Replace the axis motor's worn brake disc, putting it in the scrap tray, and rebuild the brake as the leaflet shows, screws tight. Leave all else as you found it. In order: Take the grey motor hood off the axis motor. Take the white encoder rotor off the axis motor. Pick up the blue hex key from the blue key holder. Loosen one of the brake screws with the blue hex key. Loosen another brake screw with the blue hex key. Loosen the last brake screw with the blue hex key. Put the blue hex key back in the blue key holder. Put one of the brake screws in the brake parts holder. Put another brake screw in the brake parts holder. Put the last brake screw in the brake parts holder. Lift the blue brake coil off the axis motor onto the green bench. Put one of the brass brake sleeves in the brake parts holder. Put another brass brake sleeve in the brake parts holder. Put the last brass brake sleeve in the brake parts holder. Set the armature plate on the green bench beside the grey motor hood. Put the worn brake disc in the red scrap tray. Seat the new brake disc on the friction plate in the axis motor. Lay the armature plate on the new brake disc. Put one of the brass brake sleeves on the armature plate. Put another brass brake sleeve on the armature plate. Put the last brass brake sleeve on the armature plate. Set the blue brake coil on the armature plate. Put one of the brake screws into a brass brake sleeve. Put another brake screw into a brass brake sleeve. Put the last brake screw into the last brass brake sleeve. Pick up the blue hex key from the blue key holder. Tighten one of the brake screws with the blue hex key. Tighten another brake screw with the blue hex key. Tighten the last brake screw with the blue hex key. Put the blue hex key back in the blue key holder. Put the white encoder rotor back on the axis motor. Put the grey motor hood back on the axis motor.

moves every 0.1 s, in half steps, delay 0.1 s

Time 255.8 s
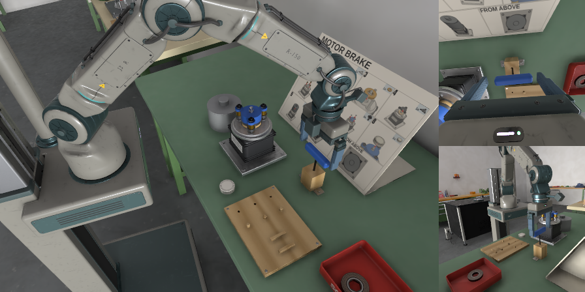C545 R550659391499600500546500411108e476554380

R500526498
R500516500
R500508502
hold
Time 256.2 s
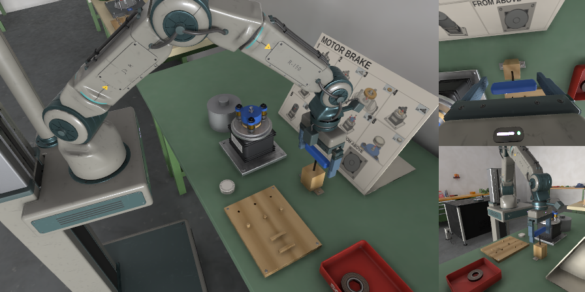C545 R550665391500600500546500411108e479557380

hold
R500500500500500500460
R500500500500500500460
R500500500500500500460
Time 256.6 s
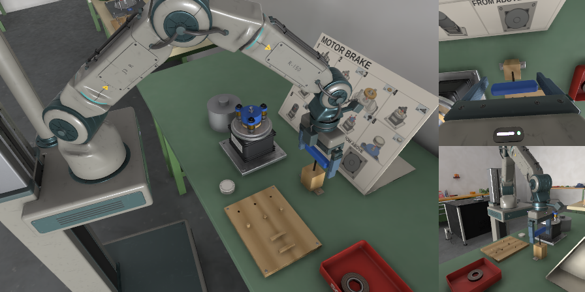C545 R550665391500600500545500411094e479557380

R500500500500500500490
R500500500500500500490
R500500500500500500490
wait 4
R500482500
R500462500
R500438500
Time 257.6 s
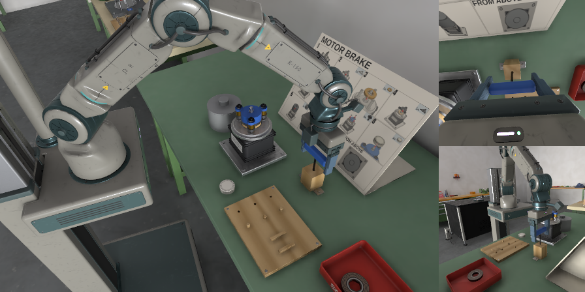C545 R550664391500600500545500411084e478556380

R498424502500494498500
R485422518500466498500
R470428538500436500500
R459434555500422500500
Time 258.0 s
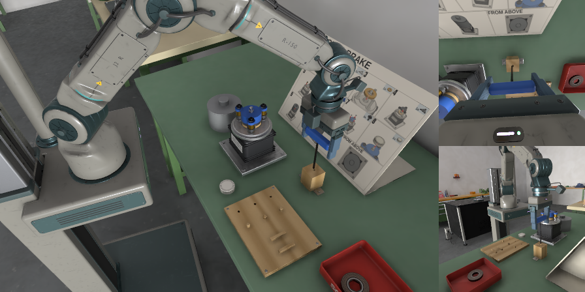C545 R548649392501600500555500416084e472549380

R452438564500420500500
R448440565500420500500
R448440565502420500500
R450440565502420500500
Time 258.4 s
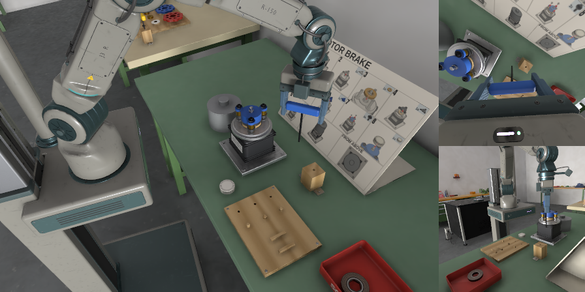C545 R538635405501600500592499462084e462540382

R450440565500420500500
R450440565500420500500
R450444561500420500500
R455460554500420500500
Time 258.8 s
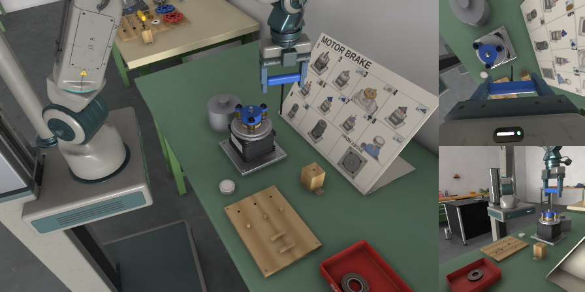C545 R527622419501600500598499522084e452534384

R462482549500420500500
R475510535502420500500e506504489
R485528520502426500500e517512480
R493532509500454500500
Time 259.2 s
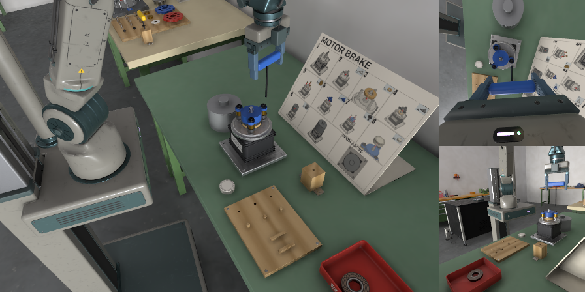C545 R519618430500600500568500574084e449532384

R497524504500484500500
R498512502
hold
hold
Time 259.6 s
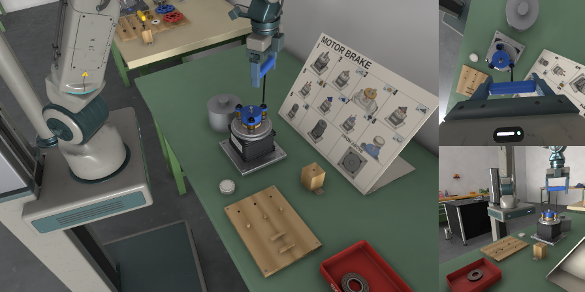C545 R518624431500600500551500586084e452534382

hold
hold
R500502498
R498508498
R498512500
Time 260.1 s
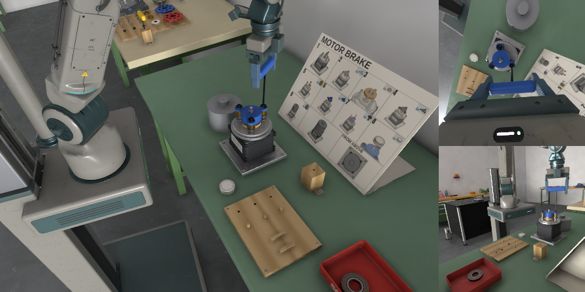C545 R518624430500600500551500586084e452534382

R500510500
hold
hold
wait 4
R500500500500548502500
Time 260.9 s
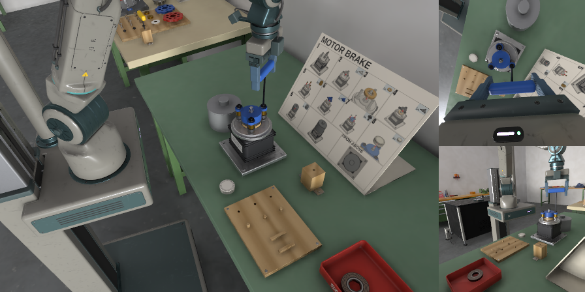C545 R518626430500600500551500586084e452534382

R500502500500596502500
R500502502498614502500
R498502500498616502500
R500502500500616502500
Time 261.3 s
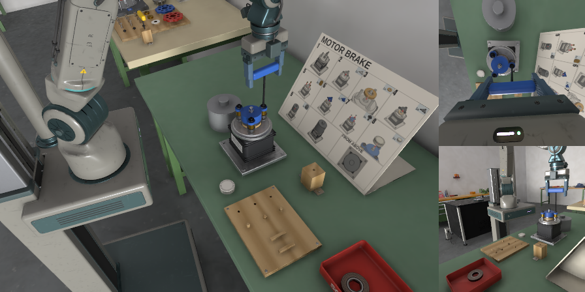C545 R518626431500600500589500545084e450533386

R500502500500616502500
R500502500500616502500
R498502500498616502500
R498502500498614502500e498498516
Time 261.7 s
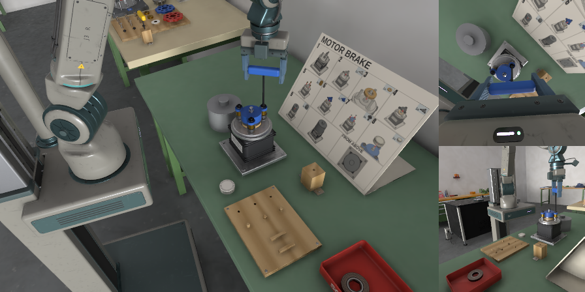C545 R518626431501600500592500460084e448531392

R500502500499614504500
R500502500499616504500
R498502502500616502500
R498502502500616502500
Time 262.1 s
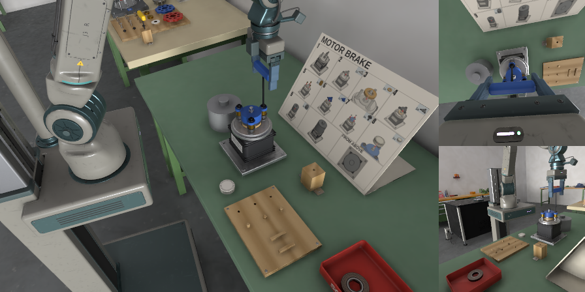C545 R518625431500600500529500404084e447531396

R498502502500616502500
R498502502500616502500
R498502502500616502500
R500502500500616502500
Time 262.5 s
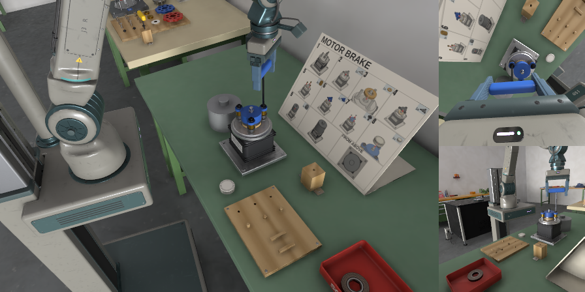C545 R518625431501600500445500417084e445530400

R500502500502614502500
R498502500500614502500e499500508
R498502502500616502500
R498502502500616502500
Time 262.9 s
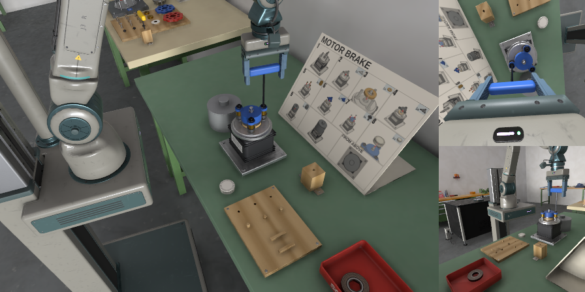C545 R518625431500600500401500488084e444530403

R498502502500616502500
R500502500500616502500
R500500500500604500500
R500492502500544500500
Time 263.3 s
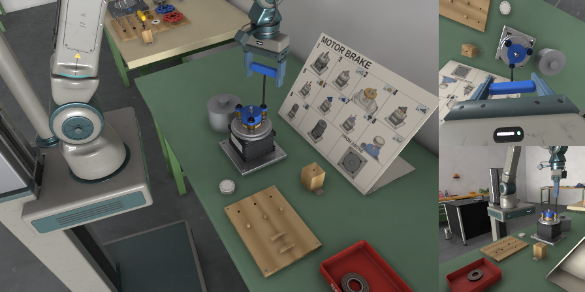C545 R518625431500600500427500569084e443530406

R500484502500476500500
R500484500502426500500
R500494500502398500500
R500500500500388500500
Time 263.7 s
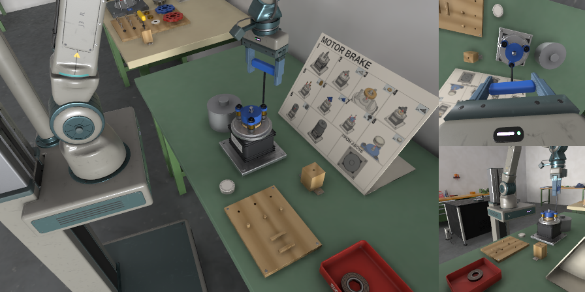C545 R517623431500600500424500565084e442530406

R500500500500388500500
R500500500502386500500
R500500500502386500500
R500500500500386500500
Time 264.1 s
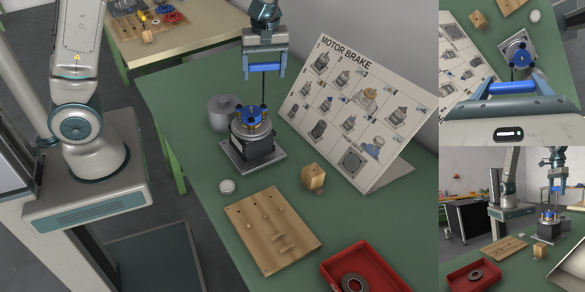C545 R517623431500600500401500486084e443530403

R500500500500386500500
R500500500500386500500
R500500500502386500500e506502477
R498500500502386500500
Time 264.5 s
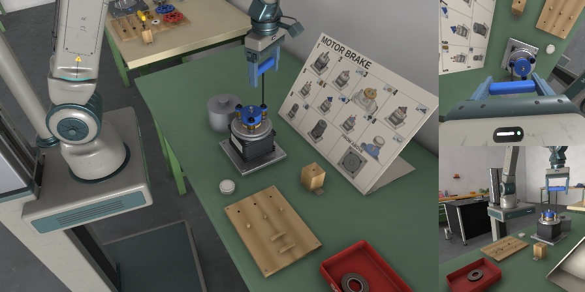C545 R518623431500600500446500416084e444530400

R500500498502386498500
R500500500500384498500
R500500500500384498500
R500500498500386500500
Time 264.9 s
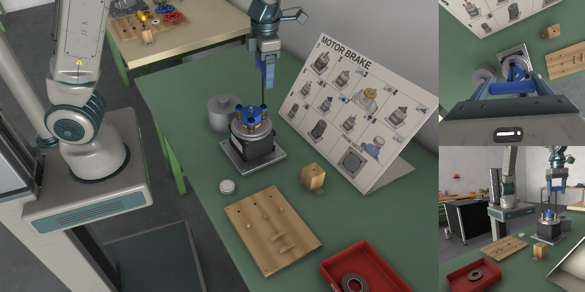C545 R518624431500600500529500404084e445530396

R500500498500386500500
R500498500500386498500
R498498500502386498500
R498500500502386500500
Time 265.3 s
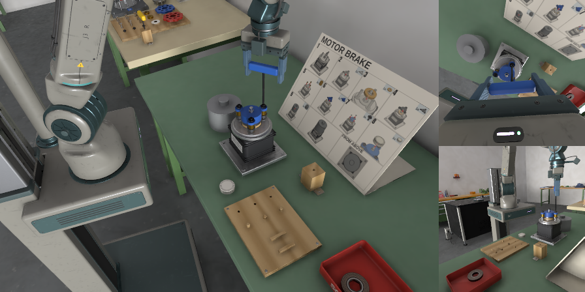C545 R518624431500600500592500460084e447531392

R500500498500386500500
R502500500500386498500e512506472
R500500500502386498500
R500500498502386498500
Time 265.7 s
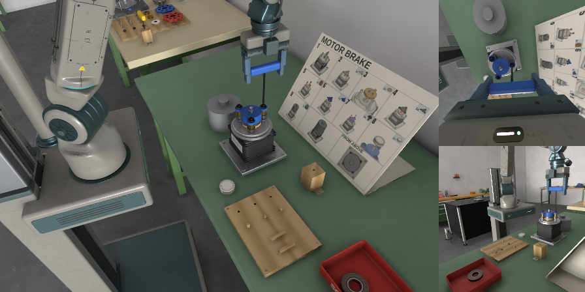C545 R518624431500600500590500543084e449532387

R500502500500392498500
R500510500500432498500
R500514500
R500510500
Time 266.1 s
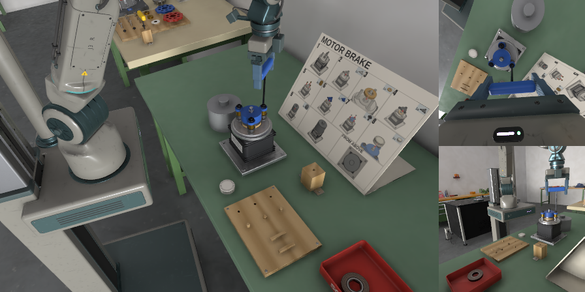C545 R518625430500600500539500592084e452534382

R500504500500500500500
hold
hold
R500502500500550502500
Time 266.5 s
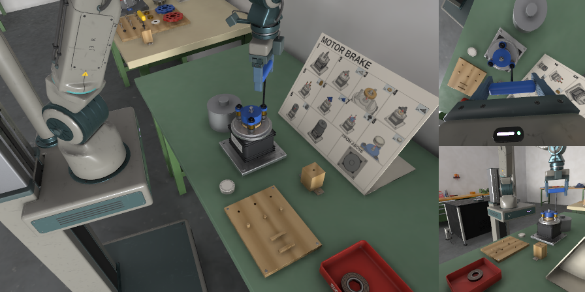C545 R518626430500600500538500593084e452534382

R500502500500600502500
R498502502498618502500
R498502502498620502500
R500502500500620502500
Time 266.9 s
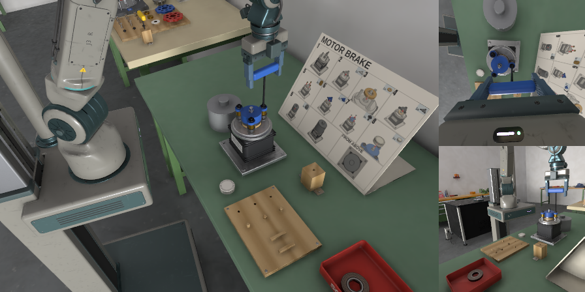C545 R518626430500600500589499546084e450532387

R500502500500618502500
R500502500498618502500
R498502500498620502500
R498502500500620502500e496498516
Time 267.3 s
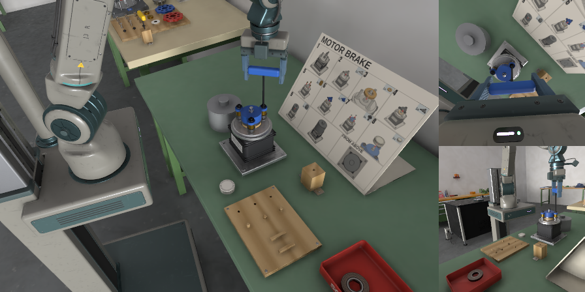C545 R518626431501600500592499460084e448531392

R500502500500618502500
R500502500499618504500
R498502502500620502500
R498502502500620502500
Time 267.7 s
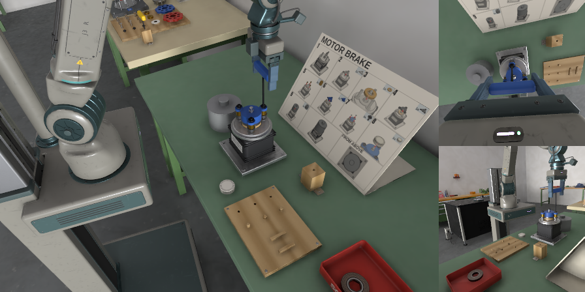C545 R518626431501600500526500403084e446530396

R498502502500618502500
R500502502499618504500
R498502500500620502500
R498502500500620502500
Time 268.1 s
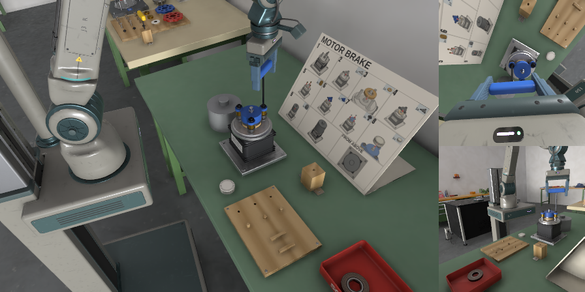C545 R518626431500600500440500420084e445530401

R498502502500618502500e499502510
R500502502500618502500
R498502500500618502500
R498502500500620500500
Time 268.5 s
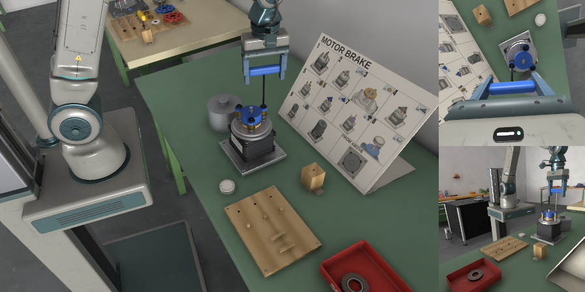C545 R518626431500600500400500497084e444530403

R498502500500620500500
R500502500500618502500
R500500500500606502500
R500492502500548500500
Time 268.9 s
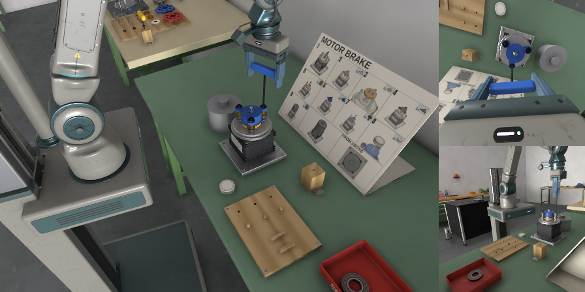C545 R518626431500600500434500575084e442530407

R500484502500480500500
R500484502502426500500
R500494500502398500500
R500500498500388500500
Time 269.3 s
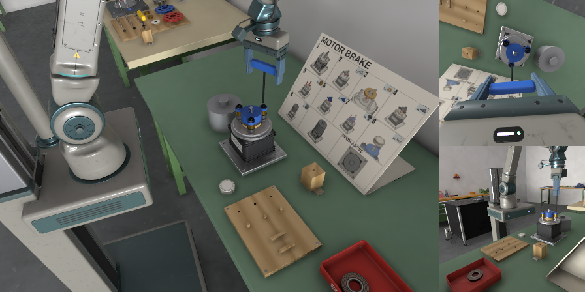C545 R517624431500600500418500558084e442530407

R500500500500386500500
R500500500500386500500
R500500500500386500500
R500500500502386500500
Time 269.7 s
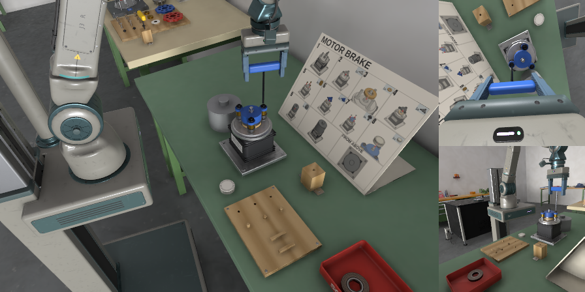C545 R518624431500600500403500476084e443530404

R500500500502384500500
R500500500500384500500e507500479
R500500500500386500500
R498500498500386500500
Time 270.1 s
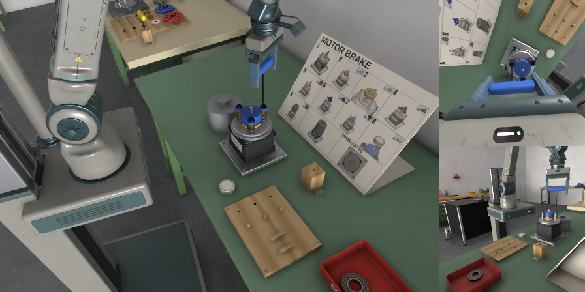C545 R518624431500600500456500410084e444530400

R498500498502386500500
R500500500502386498500
R502500500500386498500
R500498500500386500500
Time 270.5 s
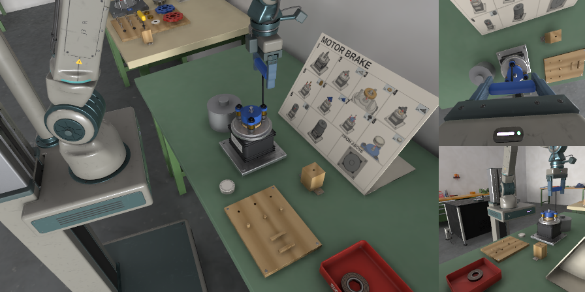C545 R518624431500600500539500408084e445530397

R500498498500386500500
R500500498502386498500
R500500498502386498500
R500500500500384498500
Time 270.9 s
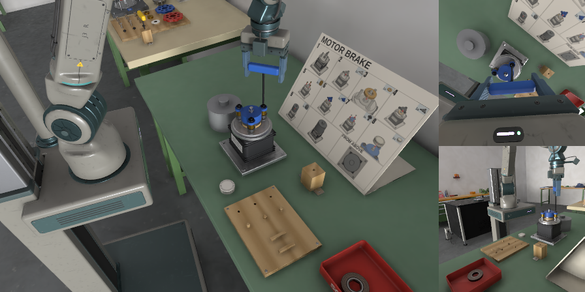C545 R518624431500600500595500470084e447531393

R500500500500384498500
R500500500500386500500
R500500500500386500500e514508472
R500500500502386498500
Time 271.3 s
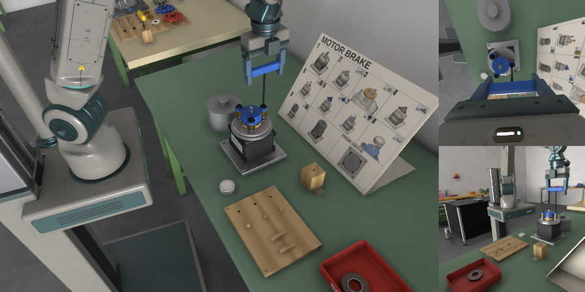C545 R518624431500600500585500553084e449532389

R500502498502394498500
R498508500500434498500
R500514502500476500500
R500510500
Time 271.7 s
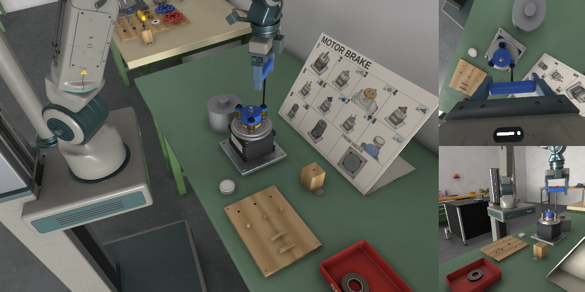C545 R518625430500600500538500592084e451533384

R500504500
hold
hold
R500502500500550500500
R500502500500600502500
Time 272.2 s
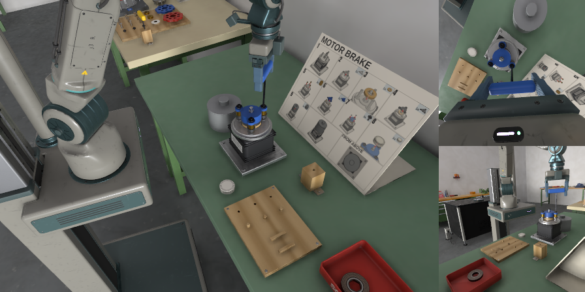C545 R518626430500600500538500593084e452534384

R500502500500618502500
R500502500498620502500
R500502500498620502500
R500504500498618502500
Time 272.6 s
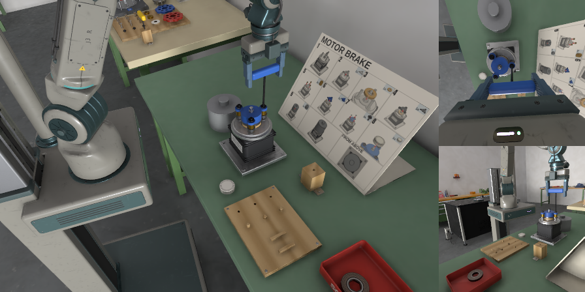C545 R518626430500600501593500536084e449532389

R498504500500618502500
R498504500500620502500
R498504500498620502500
R500502502497618504500e498500514
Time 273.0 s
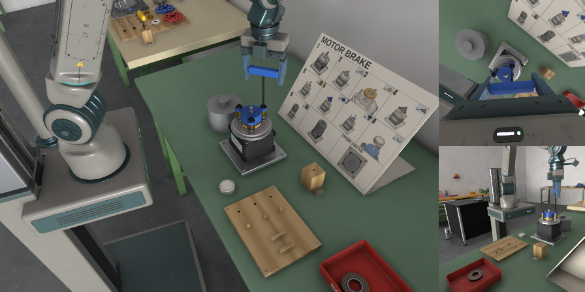C545 R518626431501600501586500450084e447531394

R500502500500618502500
R498502500500620502500
R498502500500620502500
R498502502500618502500
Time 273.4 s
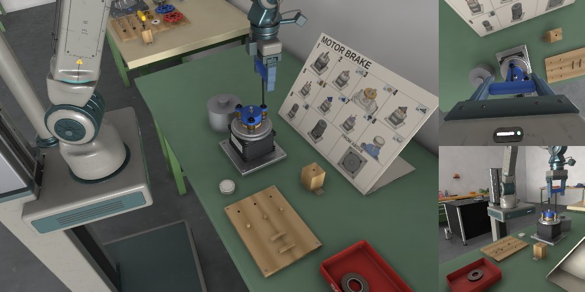C545 R518626431501600500514500401084e445530398

R498502502500618502500
R498502502500620502500
R500502500500620502500
R500502500500618502500
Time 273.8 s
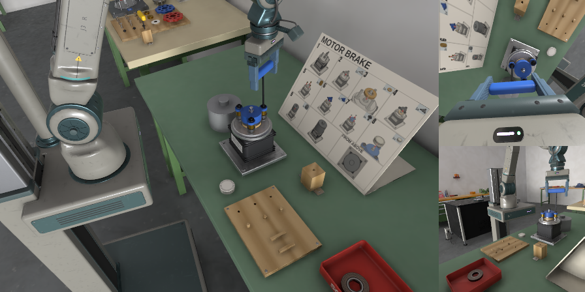C545 R518626431501600500431500427084e444530402

R498502500500618502500
R498502502500620500500
R498502502500620500500e499500510
R500502500500618502500
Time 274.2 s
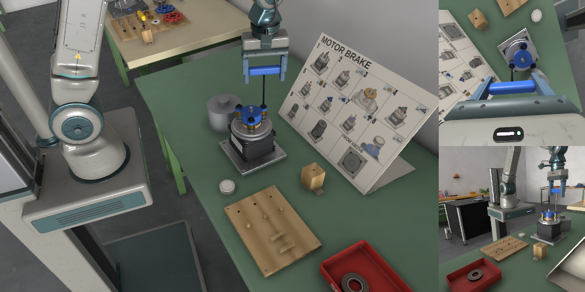C545 R518626431501600500400501508084e443530406

R500502500502618502500
R500500500500608500500
R500492502500548500500
R500484502500478500500
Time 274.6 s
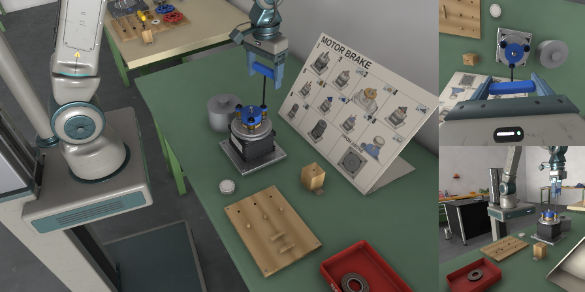C545 R518626431500600500441500581084e442530409

R500484500502426500500
R498494500502398500500
R500500500500388500500
R500500500500386500500
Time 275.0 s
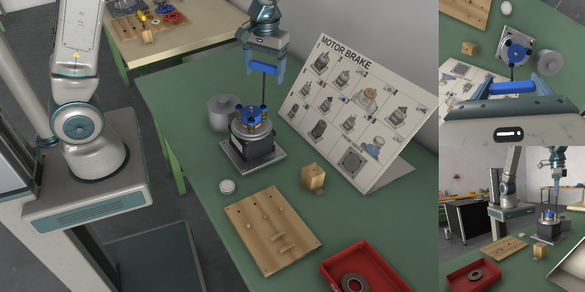C545 R517624431500600500413500549084e442530407

R500500500500386500500
R500500500500386500500
R500500500502386500500
R500500500502386500500
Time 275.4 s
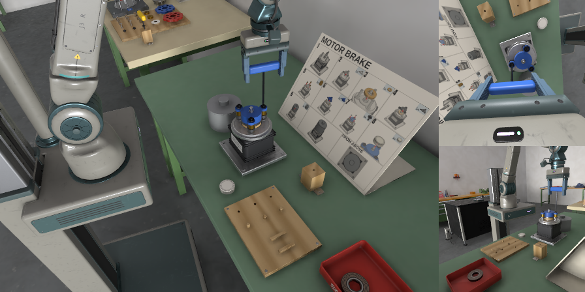C545 R517624431500600500406500466084e443530404

R500500498500386500500
R500500500500386500500
R500500500500384500500
R500500498502384500500
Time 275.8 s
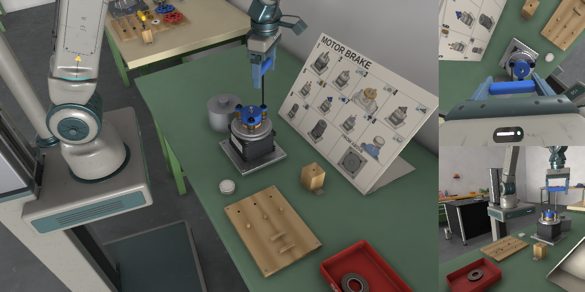C545 R518624431500600500465500406084e444530401

R500500498502386500500
R500500500500386498500
R498500500500386498500
R498498500500386498500
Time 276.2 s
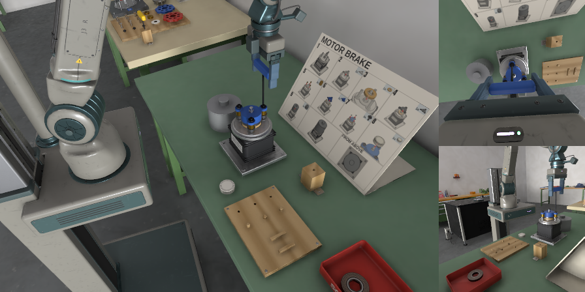C545 R518624431500600500549500413084e445530397

R500498498502386500500e510504475
R500500498500386500500
R502500498500386498500
R500500500502386498500
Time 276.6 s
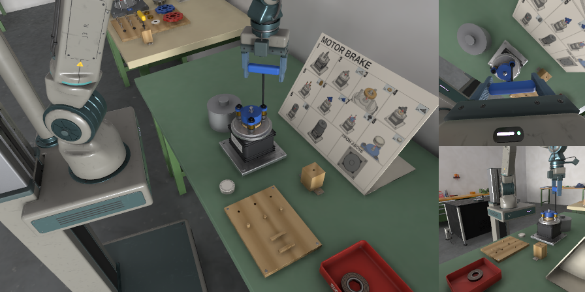C545 R518624430500600500598500480084e447531393

R500500500502386500500
R500500500500384498500
R500500500500384498500
R500502500500394498500
